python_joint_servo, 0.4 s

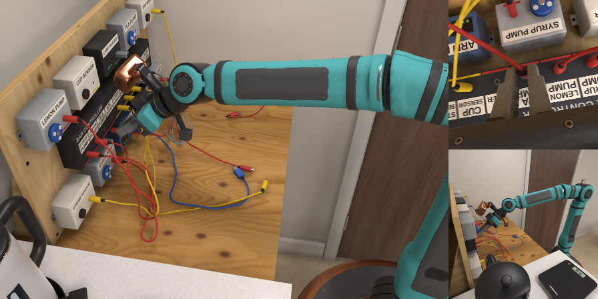R joints 36 -7 111 26 27 -33, 649 -368 155, 74 -28 -62, 36 93 0, 12. Camera 555 428 738, -13 -75 -65, -98 18 -1
arm.servo_j([0.623, -0.115, 1.934, 0.454, 0.470, -0.572])
arm.gripper.move(0.012)

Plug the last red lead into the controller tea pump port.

arm.servo_j([0.621, -0.101, 1.921, 0.451, 0.468, -0.568])
arm.gripper.move(0.006)
